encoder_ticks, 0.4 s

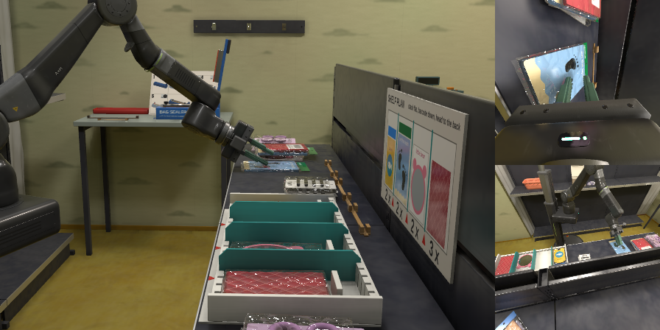R joints 35 56 69 84 -25 22, 600 -499 30, 39 -79 -48, 22 -43 88, 22. Torso joints 479. Base. Camera -819 -1061 342, 89 39 -22, 40 -92 0
2443,2681,2838,2998,1760,2297,22,479,0,0,2048

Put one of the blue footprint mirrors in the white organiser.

2444,2679,2840,3009,1764,2287,23,478,0,0,2048
